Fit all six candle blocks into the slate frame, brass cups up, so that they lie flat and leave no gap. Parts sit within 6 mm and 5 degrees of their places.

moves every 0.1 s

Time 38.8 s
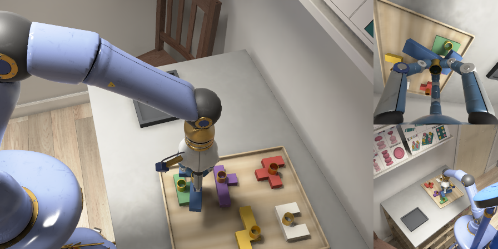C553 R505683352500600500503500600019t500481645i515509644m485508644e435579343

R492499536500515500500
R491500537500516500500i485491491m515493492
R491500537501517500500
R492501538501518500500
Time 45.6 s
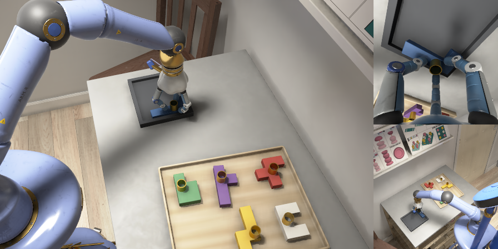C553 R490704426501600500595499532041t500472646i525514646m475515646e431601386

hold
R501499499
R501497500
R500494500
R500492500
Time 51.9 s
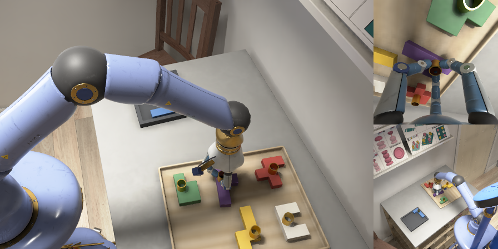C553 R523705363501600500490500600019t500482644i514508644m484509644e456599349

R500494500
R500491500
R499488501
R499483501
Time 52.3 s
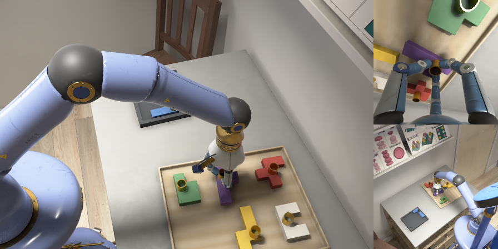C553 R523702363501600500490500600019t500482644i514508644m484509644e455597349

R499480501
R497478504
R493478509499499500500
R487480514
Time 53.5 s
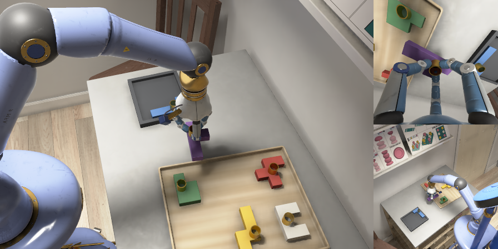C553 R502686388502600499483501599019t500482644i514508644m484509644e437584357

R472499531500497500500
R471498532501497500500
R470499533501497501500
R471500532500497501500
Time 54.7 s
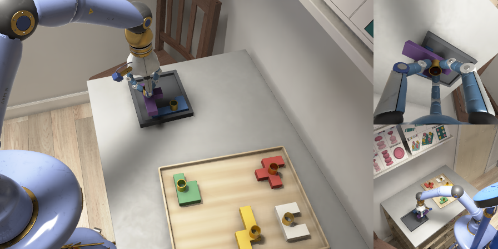C553 R469687426502600500472500596019t500482644i514508644m484509644e424584371

R484511518
R489514513
R494516508501500500500
R497516504e499507509
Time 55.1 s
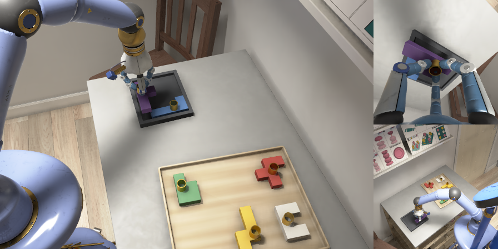C553 R464693433502600500471501596019t500482644i514508644m484509644e424588376

R499513501
R500509499
R500505500
R500502500
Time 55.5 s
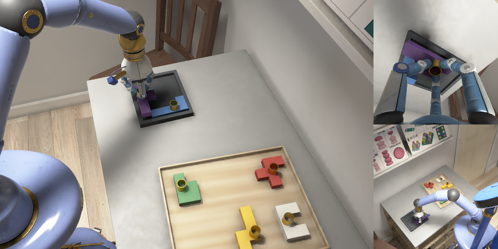C553 R463698434502600500471500596019t500482644i514508644m484509644e424590378

hold
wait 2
R500500500
hold
R500501500
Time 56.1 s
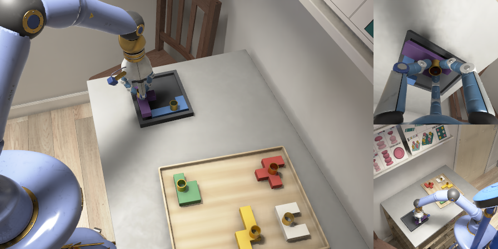C553 R463699434502600500471500596019t500482644i514508644m484509644e424590378

R500501500499500499500
R500502501
R500503501
R500503500
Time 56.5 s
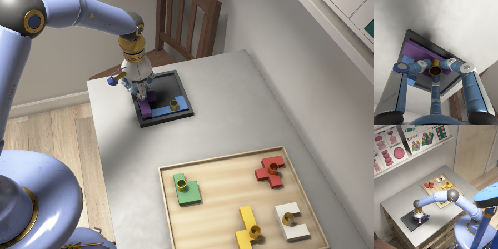C553 R463700434503600500471501596019t500482644i514508644m484509644e424590379

R500504499
R500504499
R500504500
R500503500
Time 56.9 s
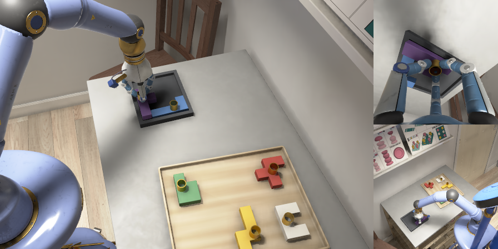C553 R463702434503600499471501596019t500482644i514508644m484509644e424591380

R500503500
R500504500
R500504500
R500504500
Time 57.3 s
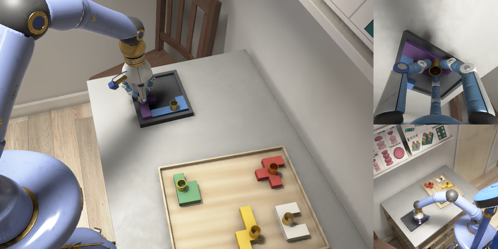C553 R463703434503600500471501596019t500482644i514508644m484509644e425592381

R500503499
R500502500
R500502500
hold
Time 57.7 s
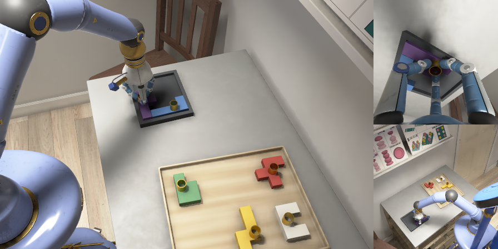C553 R463705434503600499471501596019t500482644i514508644m484509644e425593381

R500501500
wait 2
Rt500509496i489494495m512494494
Rt500503499i496498499m504498499
Rt500499500i501500500m499500500
Rt500499500i501501500m499501500
Rt500498500i501501500m499501500
Rt500498500i502501500m498501500
Rt500495500i505503500m495503500
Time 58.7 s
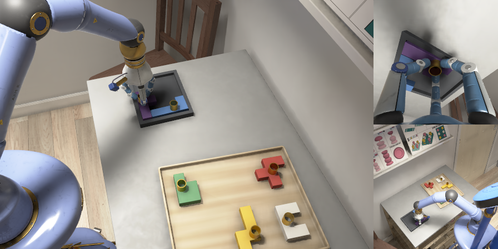C553 R463705434503600500471501596025t500478645i517510644m482510645e425593381

Rt500494501i507504501m494503501
Rt500495501i507504502m495503502
Rt500496501m496502502
hold
hold
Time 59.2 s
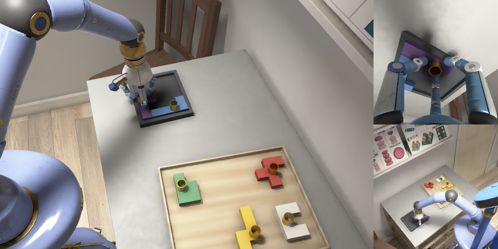C553 R463705434503600500471501596039t500472646i524514646m476514646e425593381

R500498499i501501500m499501500
R500496499
R500492500
R500489500
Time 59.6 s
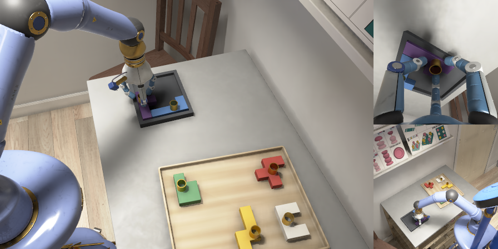C553 R463703434503600500471501596041t500471646i525514646m475514647e425592380

R500485499
R502482497
R505481493
R509482487
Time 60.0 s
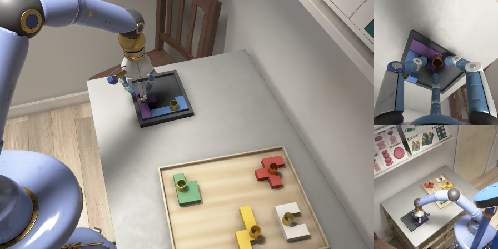C553 R464696432503600500471501596041t500471646i525515646m475515647e423588377

R513485482500501500500
R517489477500503501500
R520492474499504501500
R522494472499505500500
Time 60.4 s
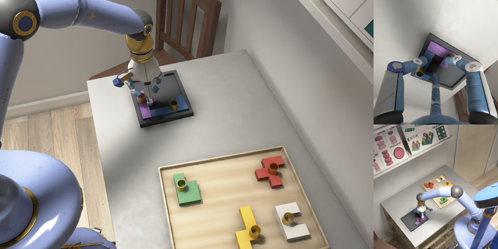C553 R471691423502600500474501597041t500471646i525515646m475515647e425585371

R522496470500507500500
R523496468500509500500
R525496467500510500500
R526498465500511500500
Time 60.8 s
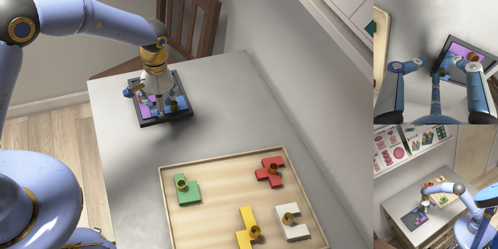C553 R479689411502600499484501599041t500471646i525515646m475515647e428583365

R526498464500511500500
R527498464500512500500
R528498463500513500500
R528499463500514500500e510502493
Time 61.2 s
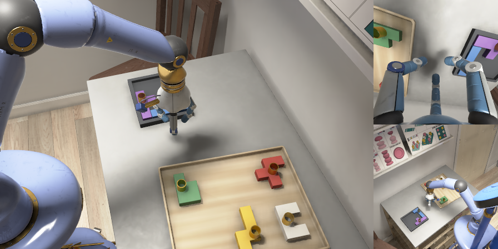C553 R491689396502600500502500600041t500471646i525515646m475515647e432582359

R528499462499514500500
R528499462500515500500
R529500460500515500500
R528500462500514500500
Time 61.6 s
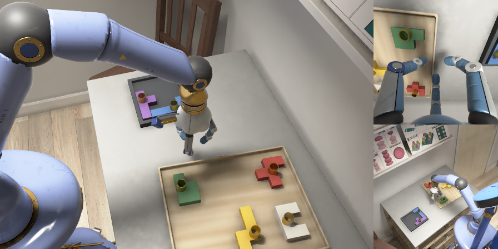C553 R505688377501600499526500597041t500471646i525515646m475515647e438584355

R527500463500514500500
R527500462500515500500
R527500463500514500500
R526501464500514499500
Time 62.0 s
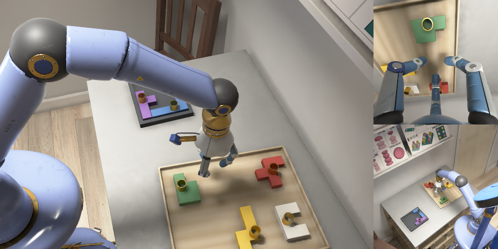C553 R516688360500600499546501589041t500471646i525515646m475515647e445588350

R526502465500513499500
R526503465500512500500
R526503466500512500500
R524504468500511499500
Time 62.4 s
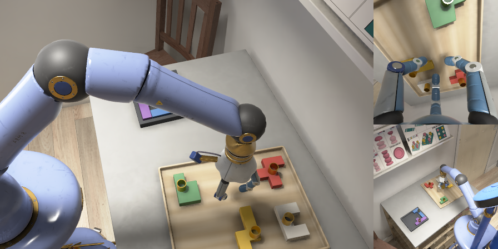C553 R526689347500600499560501580041t500471646i525515646m475515647e453594345

R522504469500510499500
R521505471500508500500
R520507474500507500500
R518509476500506499500
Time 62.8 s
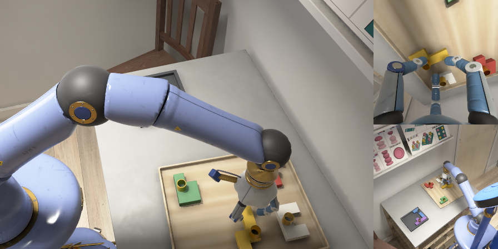C553 R536692333499600499572501570041t500471646i525515646m475515647e461602340

R514513480500504499500
R511516484500503499500e511516496
R507518491
R503518496
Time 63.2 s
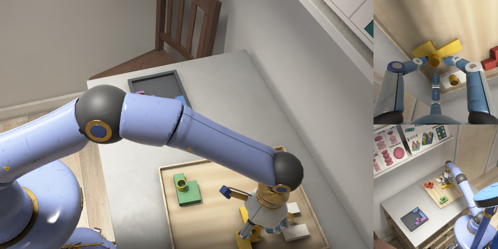C553 R541698326500600500575500566041t500471646i525515646m475515647e466609337

R500516498
R500513499
R500509500
R500505500
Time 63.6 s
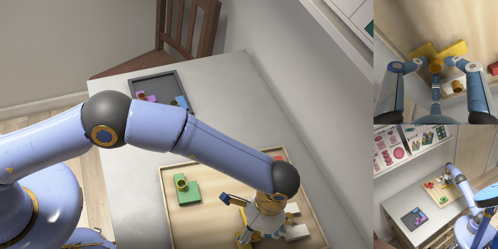C553 R542704325500600500575500566041t500471646i525515646m475515647e467611337

R500502500
hold
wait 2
Rm501499500
R499500499t500504499i495497499m506496498
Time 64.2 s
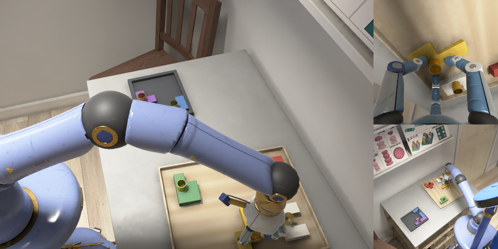C553 R542705325501600499575500566041t500471646i525515646m475515647e467611337

Rt500501500i499499500m502499500
Rt500504500i497498500m503498500
Ri497498499m503498499
Rt500509497i489493495m512493495
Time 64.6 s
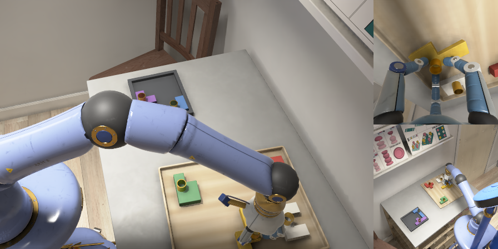C553 R541705325501600499575500566033t500475646i522513646m479512646e467611337

Rt500499500i501500500m500501500
Rt500504499i495497499m505497499
Rt500505498i494497498m506497498
Rt500509497i489494496m511494495
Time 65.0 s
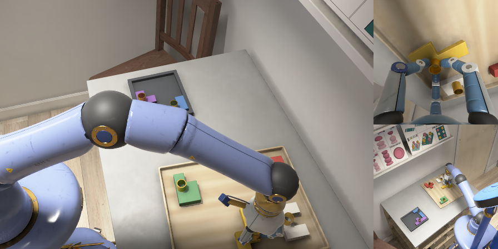C553 R541705325501600499575500566024t500478645i517510644m484510644e467611337

Rt500512495i486492493m514492492
hold
Rt500512495i486492492m514491492
hold
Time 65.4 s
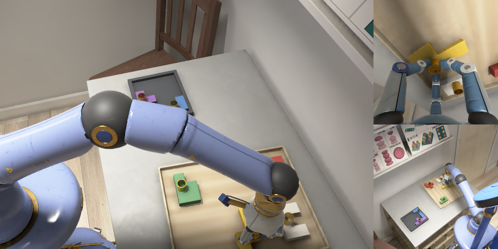C553 R541705325501600499575500566018t500481644i515509644m487509643e467611337

Rm513491493
Rt500512495
R500499500
R500498500
R500495500
R499492500
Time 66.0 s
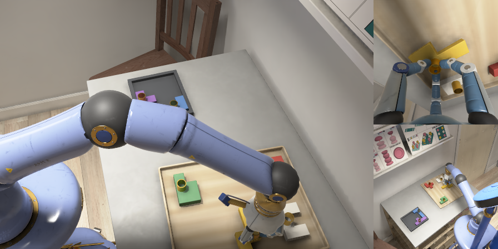C553 R541705325500600499575500566018t500481645i515509644m487509644e467611337

R499489500
R499485500
R499481501
R498478504
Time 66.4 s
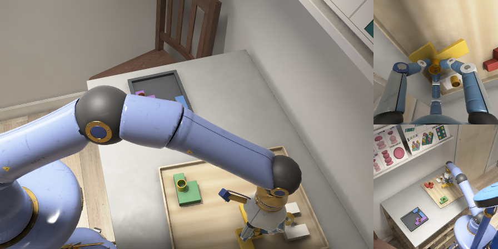C553 R541698325501600499575500566018t500481645i515509644m487508644e465608337

R497477508
R494479514i487491492m512490492
R491482520
R488486526
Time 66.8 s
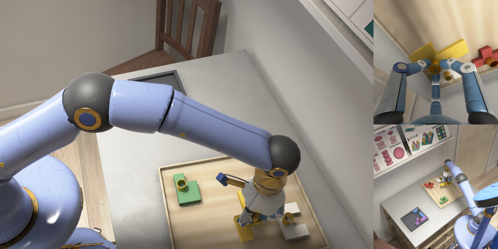C553 R539689331501600499575500566018t500481645i515508644m487508644e461602339

R487489530
R486492533500500501500
R485494535500499501500
R485495537
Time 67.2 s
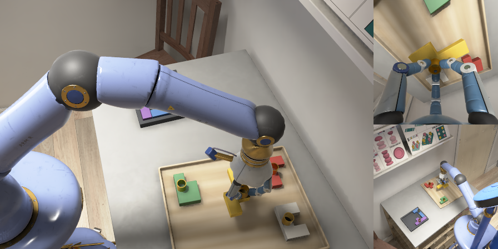C553 R534686343500600499575500566018t500481645i515508644m487508644e456597346

R484495538
R483496539
R482497540500499501500
R482497541e488497520
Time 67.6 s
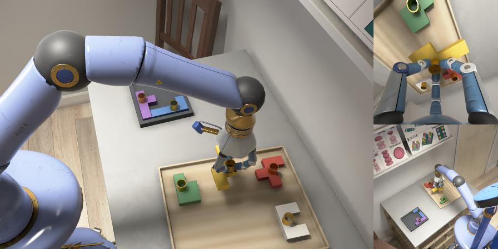C553 R526684362500600499574500567018t500481645i515508644m487508644e450593353

R482498542
R482499543500499501500
R483499541t500513494i488491493m512490493
R482499542
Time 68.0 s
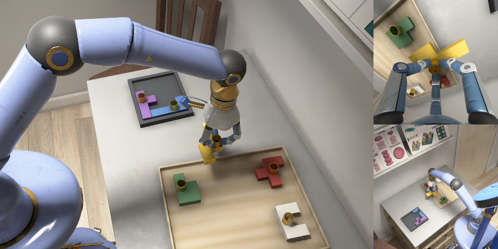C553 R518684381499600499573501568018t500481645i515508644m487508644e445593361

R481499543501499500500
R482500543
R483501542500499501500
R483501540
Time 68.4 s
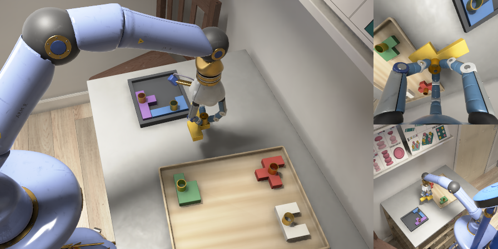C553 R511684399499600499573501569018t500481645i515508644m487508644e441594368

R483501539
R483501539501499500500
R483502539
R484502538
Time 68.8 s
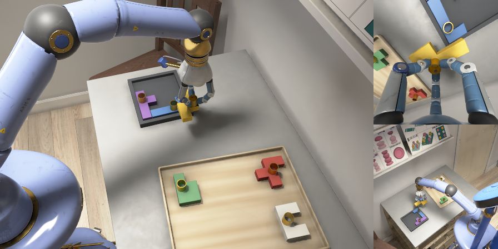C553 R504685416499600499572502570018t500481645i515508644m487508644e439597375

R485502537
R485503535e494514519
R485504532500499501500
R486505530
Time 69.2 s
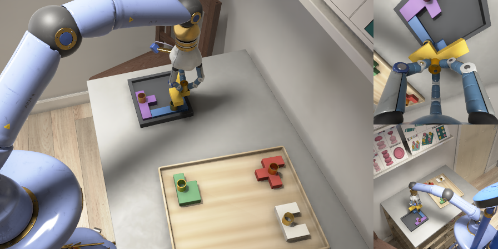C553 R497686432498600499572502570018t500481645i515508644m487508644e437603383

R489507527t500514493m511490493
R490510523
R492513519
R495515512
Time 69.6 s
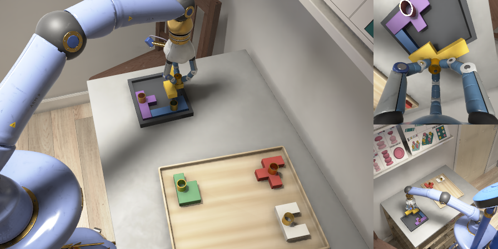C553 R493689441498600499571503570018t500481645i515508644m487508644e436610388

R497517506
R499515502
R500512501
R501508500
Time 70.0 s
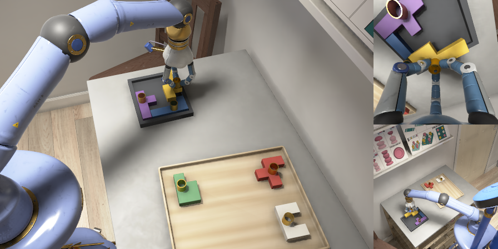C553 R492696444498600499571503570018t500481645i515508644m487508644e437613390

R500505500i488492494m510489493
hold
hold
hold
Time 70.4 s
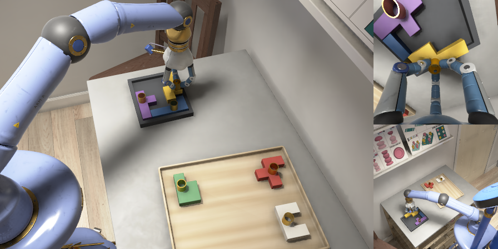C553 R492698444498600499571502570018t500480645i515508644m487507644e437613390

R501499499
R501500498
R501500498499501500500
R502501498
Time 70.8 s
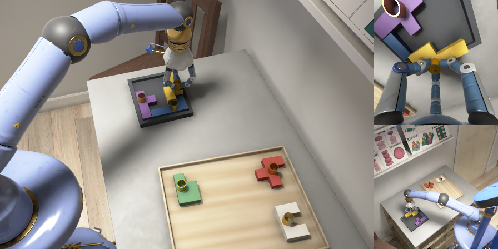C553 R493698443498600498572503570018t500480645i515508644m487507644e437613390

R501502499499500501500
R500503499
R500503499
R500503500
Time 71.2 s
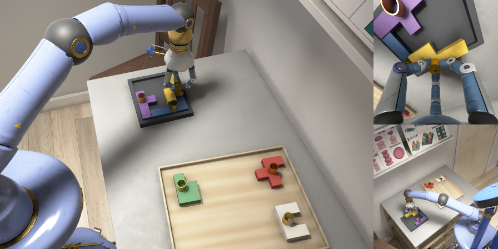C553 R493700443497600498572504570018t500480645i515508644m487507644e438615390

R500503500
R500504500
R500504500
R500504500
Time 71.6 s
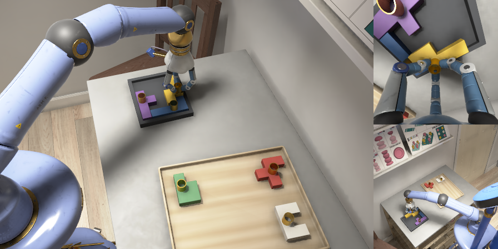C553 R493702443497600498572504570018t500480645i515508644m486507644e438616391

R500504499
R500504499
R500503500
R500503500
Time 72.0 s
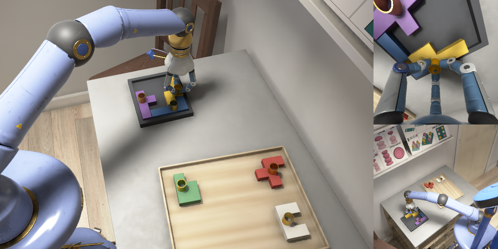C553 R493703443497600498572504570018t500480645i515508644m486507644e438616391

R500502500
R500502500
Ri488491493
R500501500
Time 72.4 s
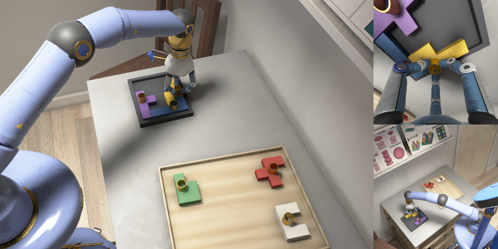C553 R493704443497600498572504570018t500480645i515508644m486507644e439617391

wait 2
Rt500508497i494495497m505495497
Rt500501500i499500500m501500500
Rt500499500i501500500m499500500
Rt500498500i501501500m499500500
Rt500498500i502501500m498500500
Rt500498500i502501500m498501500
Rt500494500i506504501m492505501
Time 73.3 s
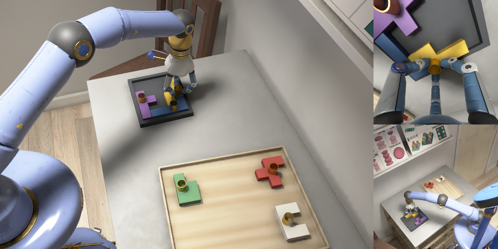C553 R493704443497600498572504570025t500477646i517510645m484509645e439617391

Ri507504501m492505501
Rt500496501m493504502
Rt500498501i504502501
Rm498501501
Rm499501500
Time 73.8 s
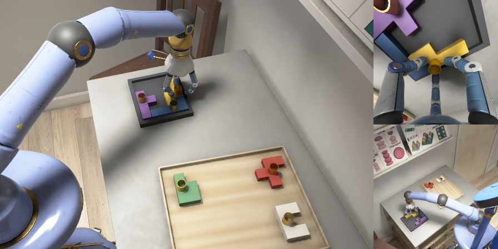C553 R493704443497600498572504570041t500471647i524514646m476514646e439617391

hold
hold
R500498500
R500495500
R500490500
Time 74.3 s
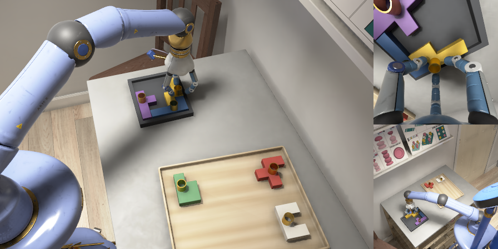C553 R493703443497600498572504570041t500471647i525514646m475514646e439617391

R500486499
R502482497
R504479495
R510479489
